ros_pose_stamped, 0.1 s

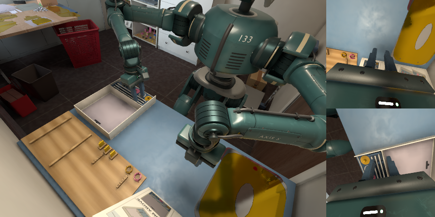R 355 -221 878, -1 18 -98, 100 -2 -1, 34. L 488 123 928, -9 1 -100, -1 100 1, 22. Base. Camera 728 145 1371, -57 -36 -74, -60 80 8
right_pose: {position: {x: 0.3546, y: -0.2211, z: 0.8782}, orientation: {x: -0.711, y: -0.698, z: -0.058, w: 0.067}}
right_gripper: {position: 0.0342}
left_pose: {position: {x: 0.4879, y: 0.1234, z: 0.9280}, orientation: {x: 0.003, y: -0.999, z: -0.005, w: 0.044}}
left_gripper: {position: 0.0224}
base: {forward: 0.0000, left: 0.0000, turn_left: 0.000}

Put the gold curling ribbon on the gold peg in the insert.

right_pose: {position: {x: 0.4010, y: -0.1877, z: 0.8785}, orientation: {x: -0.726, y: -0.682, z: -0.058, w: 0.067}}
left_pose: {position: {x: 0.4876, y: 0.1232, z: 0.9285}, orientation: {x: 0.003, y: -0.999, z: -0.004, w: 0.044}}
